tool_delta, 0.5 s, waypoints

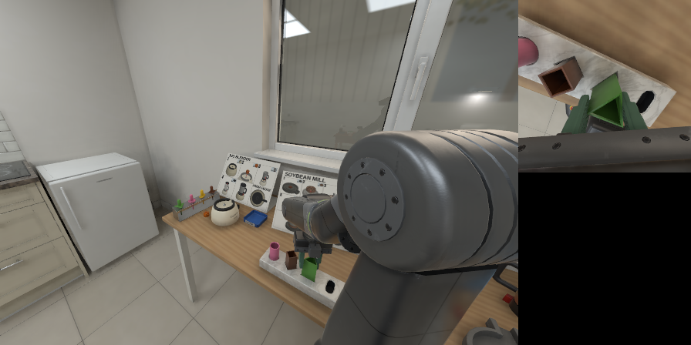R 167 500 423, 0 100 0, 100 0 -8, 40. Base. Camera 595, 0 37 93, 100 0 0

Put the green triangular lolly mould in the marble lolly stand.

R500500513500500500460 B500500500
